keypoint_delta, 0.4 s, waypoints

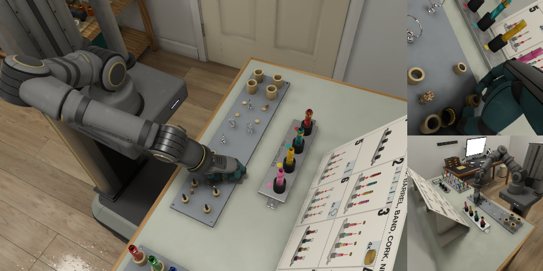R -34 780 433, 0 100 0, 100 0 2, 14, tips 14 21 91, 14 58 92, 5 36 62. Base. Camera 1636, -9 80 59, 99 12 0

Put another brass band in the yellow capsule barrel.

R500500500508500500493500500t501505500i501495500m500500500 B500500500
